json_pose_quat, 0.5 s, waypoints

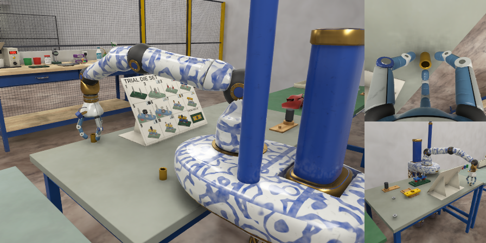R 698 117 29, 3 0 -100, 100 -2 3, 46, tips 0 -31 146, 27 15 146, -27 16 146. Base. Camera -336 666 442, 65 -69 -30, -73 -69 1
{"arm": {"position": [0.698, 0.117, 0.029], "rotation": [0.008, 0.712, 0.702, 0.011], "gripper": 0.046, "thumb": [0.000, -0.031, 0.146], "index": [0.027, 0.015, 0.146], "middle": [-0.027, 0.016, 0.146]}, "base": [0.000, 0.000, 0.000]}

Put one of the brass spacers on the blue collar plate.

{"arm": {"position": [0.699, 0.117, 0.029], "gripper": 0.024, "thumb": [0.000, -0.018, 0.146], "index": [0.014, 0.008, 0.145], "middle": [-0.016, 0.009, 0.145]}}
